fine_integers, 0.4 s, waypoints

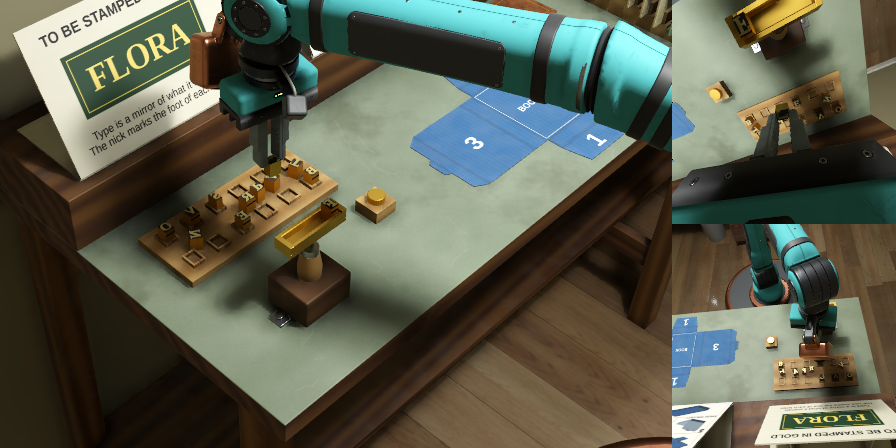R 700 -2 154, 1 0 -100, 50 86 0, 16. Base. Camera 218 947 1059, 27 -67 -69, -91 -41 3
69987,-186,15445,8153,30268,44,1577,0,0,0

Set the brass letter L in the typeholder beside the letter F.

65370,2650,17377,19434,24654,27,0,1,-15,2
